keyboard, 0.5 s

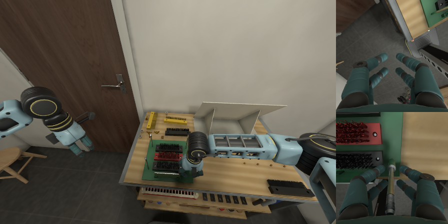R 99 552 209, -1 100 0, 100 1 -6, 27, tips 18 -22 131, 19 22 131, -19 18 130, -19 -18 130. L -325 394 234, 0 100 0, 81 0 -59, 16, tips 19 16 131, 19 -16 131, -19 -16 131, -19 16 131. Base. Head 4 41. Camera 627, 0 66 75, 100 0 0

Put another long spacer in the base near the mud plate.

R> r13 x1 index 0 -1 0 middle 0 1 0 ring 0 -1 0
